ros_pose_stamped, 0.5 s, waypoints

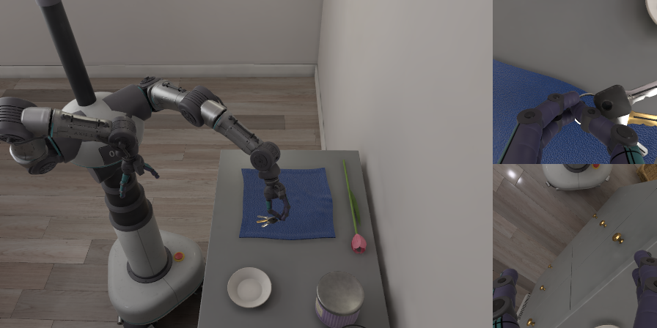R 270 -34 181, 0 0 -100, 0 100 0, 83, tips 0 -50 96, 8 49 97, -8 49 97. L 539 209 79, 48 -14 -87, -44 -89 -10, 0, tips 0 3 95, 8 -2 97, -8 -3 97. Camera 1026 -302 1009, -54 44 -72, 67 74 -4
right_pose: {position: {x: 0.2701, y: -0.0344, z: 0.1806}, orientation: {x: -0.001, y: 1.000, z: 0.001, w: 0.000}}
right_gripper: {position: 0.0832}
right_thumb: {thumb_x: 0.0000, thumb_y: -0.0498, thumb_z: 0.0961}
right_index: {index_x: 0.0076, index_y: 0.0490, index_z: 0.0969}
right_middle: {middle_x: -0.0076, middle_y: 0.0490, middle_z: 0.0969}
left_pose: {position: {x: 0.5393, y: 0.2089, z: 0.0787}, orientation: {x: 0.939, y: -0.229, z: 0.258, w: 0.010}}
left_gripper: {position: 0.0000}
left_thumb: {thumb_x: 0.0000, thumb_y: 0.0027, thumb_z: 0.0954}
left_index: {index_x: 0.0076, index_y: -0.0022, index_z: 0.0968}
left_middle: {middle_x: -0.0076, middle_y: -0.0028, middle_z: 0.0971}

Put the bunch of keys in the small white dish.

right_pose: {position: {x: 0.2680, y: -0.0736, z: 0.1803}, orientation: {x: -0.001, y: 1.000, z: 0.000, w: 0.001}}
left_pose: {position: {x: 0.5798, y: 0.1205, z: 0.0767}, orientation: {x: 0.912, y: -0.044, z: 0.402, w: 0.072}}
left_gripper: {position: 0.0003}
left_thumb: {thumb_x: 0.0000, thumb_y: -0.0174, thumb_z: 0.0810}
left_index: {index_x: 0.0076, index_y: 0.0147, index_z: 0.0866}
left_middle: {middle_x: -0.0076, middle_y: 0.0156, middle_z: 0.0856}
